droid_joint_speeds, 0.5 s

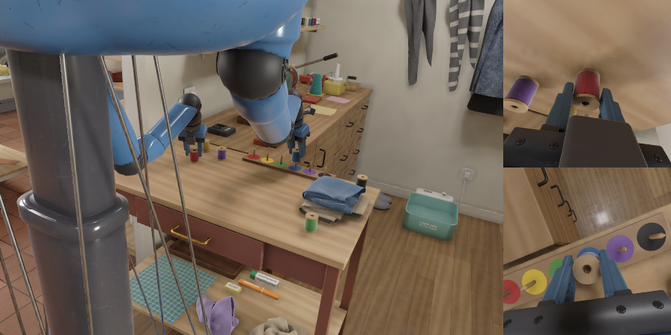R joints -15 50 45 -10 -76 -153, 764 -74 899, 36 -8 -93, -20 -98 0, 35. L joints 4 18 94 -8 -91 -160, 612 279 859, 34 16 -93, -42 91 0, 39. Torso joints 650. Base. Camera -482 -503 1419, 82 40 -42, 47 -88 7

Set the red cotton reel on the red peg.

[0.00, 0.01, -0.13, -0.01, 0.11, 0.02, 0.69, 0.00, 0.00, 0.01, 0.00, -0.01, 0.00, 0.67, 0.000, 0.000, 0.000, 0.000]
